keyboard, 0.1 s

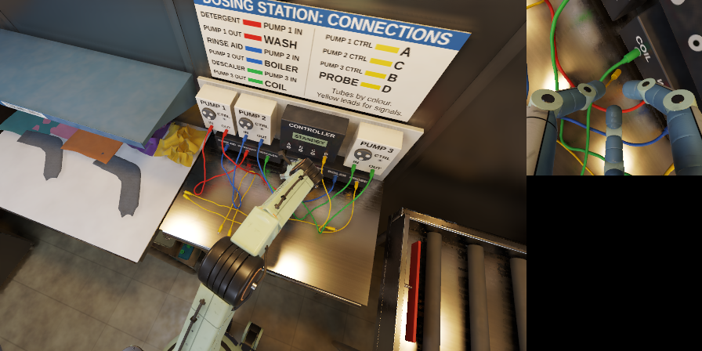R 102 845 473, -3 86 50, 98 -7 19, 22, tips 0 -19 147, 16 9 146, -17 9 147. Base. Camera 1909, -2 88 48, 100 2 0

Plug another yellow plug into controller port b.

> a3 f9 s7 k2 q3 l2
